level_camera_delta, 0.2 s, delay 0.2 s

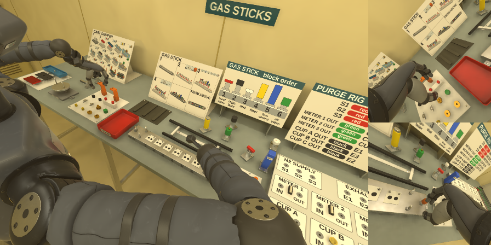R 179 606 401, 1 100 0, 78 -1 63, 25, tips 15 26 124, 23 65 124, 7 67 125, -10 41 66, -22 40 59. L -395 486 800, 0 100 0, -71 -1 -71, 43, tips 15 -18 125, 23 -76 126, 6 -75 125, -10 -40 66, -21 -39 59. Base. Camera 1520, 5 66 75, 100 -8 0

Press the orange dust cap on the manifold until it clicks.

R499499499500500501502t499500500i501504502m500500500r500500500l500500500 L501500500500500500500t499499500i500500500l500500500 B500500500
